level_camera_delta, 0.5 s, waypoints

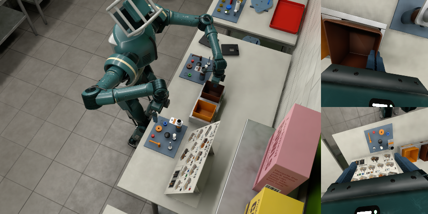R -22 1295 750, 0 100 0, 41 0 91, 110. L 326 1570 1097, 1 100 1, 41 -1 91, 3. Base. Camera 1679, -1 86 51, 100 2 0

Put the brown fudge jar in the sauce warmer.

R500500500 L500507500500500500498
